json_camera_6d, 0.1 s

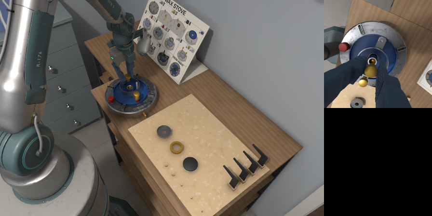R -137 -141 1071, 2 61 79, 77 -51 38, 24. Camera 893, -1 -62 -78
{"arm": {"position": [-0.137, -0.141, 1.071], "rotation": [-0.638, -0.602, 0.480, 0.770, -0.512, 0.381], "gripper": 0.024}}

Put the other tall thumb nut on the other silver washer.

{"arm": {"position": [-0.159, -0.167, 1.095], "rotation": [-0.639, -0.606, 0.474, 0.769, -0.513, 0.382], "gripper": 0.018}}
